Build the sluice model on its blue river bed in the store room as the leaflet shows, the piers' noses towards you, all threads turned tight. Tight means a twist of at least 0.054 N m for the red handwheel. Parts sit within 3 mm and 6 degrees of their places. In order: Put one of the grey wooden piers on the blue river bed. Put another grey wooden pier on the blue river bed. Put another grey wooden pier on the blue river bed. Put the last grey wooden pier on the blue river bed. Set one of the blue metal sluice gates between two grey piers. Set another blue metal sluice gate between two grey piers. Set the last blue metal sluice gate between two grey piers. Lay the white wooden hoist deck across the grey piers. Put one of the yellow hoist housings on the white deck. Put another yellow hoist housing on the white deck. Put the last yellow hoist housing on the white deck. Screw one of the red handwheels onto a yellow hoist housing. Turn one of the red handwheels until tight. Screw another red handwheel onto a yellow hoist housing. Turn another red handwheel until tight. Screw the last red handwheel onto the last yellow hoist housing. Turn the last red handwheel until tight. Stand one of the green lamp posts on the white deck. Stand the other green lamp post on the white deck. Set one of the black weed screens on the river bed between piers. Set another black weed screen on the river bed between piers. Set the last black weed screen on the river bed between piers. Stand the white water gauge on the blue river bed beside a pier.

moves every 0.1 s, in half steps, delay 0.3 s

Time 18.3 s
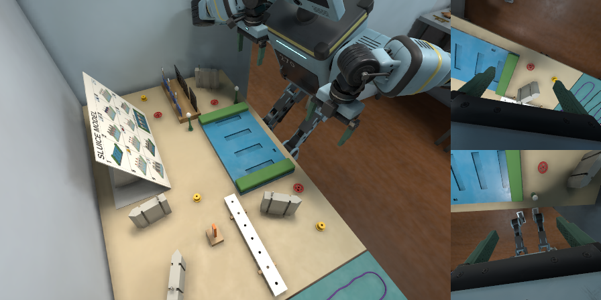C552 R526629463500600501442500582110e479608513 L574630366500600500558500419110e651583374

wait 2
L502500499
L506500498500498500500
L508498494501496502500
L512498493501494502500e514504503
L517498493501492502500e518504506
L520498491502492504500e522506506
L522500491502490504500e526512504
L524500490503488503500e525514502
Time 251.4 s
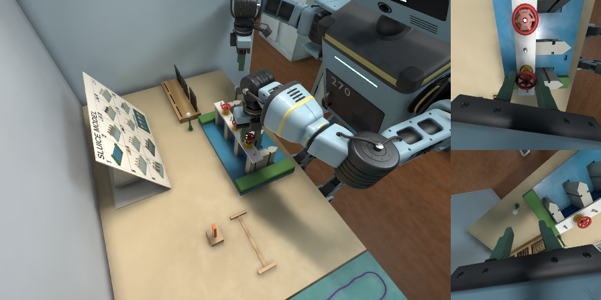C552 R518635457500600500503500400048e535600530 L522652378499600501598501518037e574602320

L500500500
L500494500
L498488501
L500486500
L500490500
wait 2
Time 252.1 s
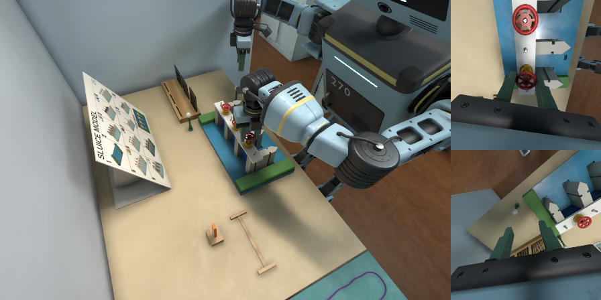C552 R518635457500600500503500400048e535600530 L522651378499600501598501518037e574601320

hold
L500506500
L500510500
L500508500
hold
hold
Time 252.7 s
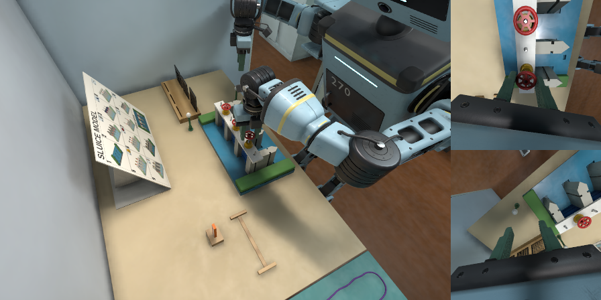C552 R518635457500600500503500400048e535600530 L522650378499600501598501518037e574601320

L500504500
L500508500
L500510500
L500508500
hold
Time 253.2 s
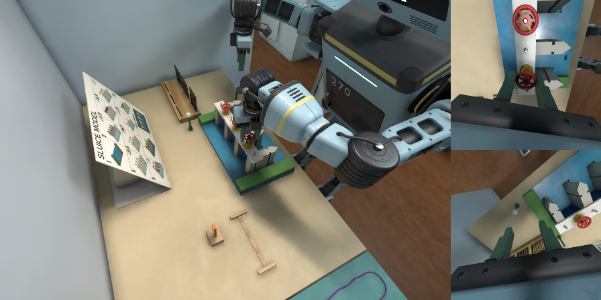C552 R518635457500600500503500400048e535600530 L522652378499600501598501518037e574602320

hold
L500502500
L500496500
L500490500
L500486500
L500490500499500498500
hold
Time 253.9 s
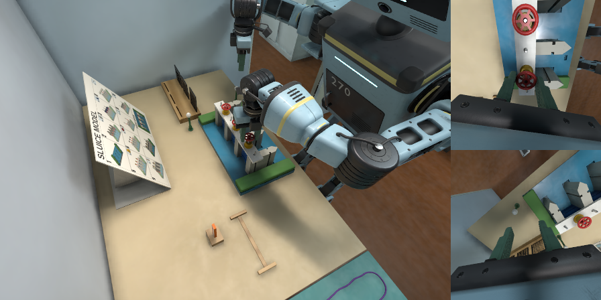C552 R518635457500600500503500400048e535600530 L522652378499600501598501518037e574602320

hold
hold
L502506499
L503510497
hold
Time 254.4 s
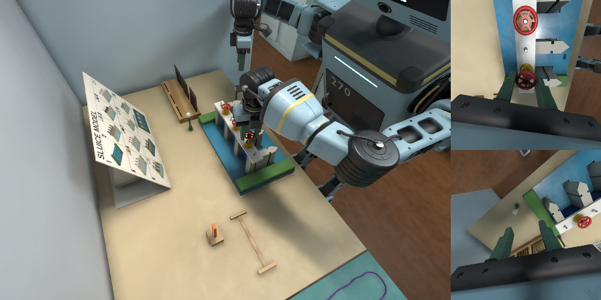C552 R518635457500600500503500400048e535600530 L522650378499600500598500518037e574601321

hold
L500500500
hold
L500502500
L500504500
L500508500
L500510500
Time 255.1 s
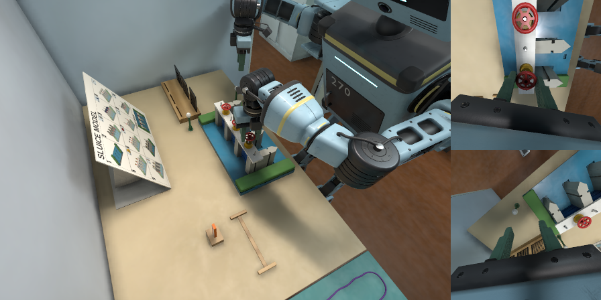C552 R518635457500600500503500400048e535600530 L522651377499600500598501518037e574602320

L500508500
L500504500
hold
hold
L500504500
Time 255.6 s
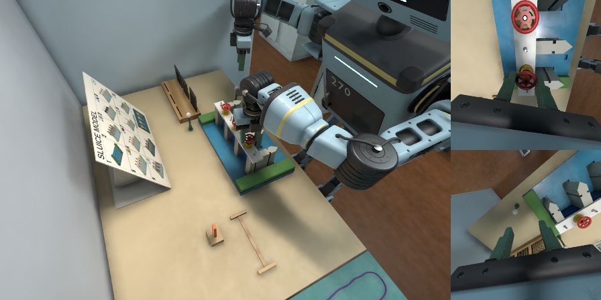C552 R518635457500600500503500400048e535600530 L522653377499600500598501518037e574603320

L500508500
L500508500
L501508502500506500500e502496499
L501506502500530500500
L500504500500560500500
L500504500500586500500
